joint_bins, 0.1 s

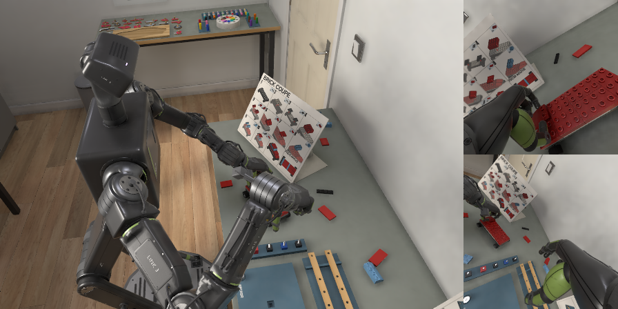R joints 55 60 -24 114 85 -90 2, 444 -268 325, 0 1 -100, 77 64 0, 84, tips 15 -3 124, 24 96 126, 6 97 126, -10 40 66, -22 39 59. L joints 34 26 -62 114 5 -99 83, 442 97 54, 4 -3 -100, -93 -36 -3, 15, tips 17 -26 106, 17 -68 108, 6 -45 63, -10 -43 56, -22 -41 51. Torso joints 465. Base. Camera 260 -811 1061, 7 73 -68, 99 -14 -5

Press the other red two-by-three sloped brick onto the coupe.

128 128 128 128 128 128 128 225 128 128 128 128 128 128 128 128 128 128 128 128 128 128 128 128 127 128 127 127 127 129 2 128 128 128 128 128 128 128 128 128 128 128 128 128 128 128 128 128 128 128
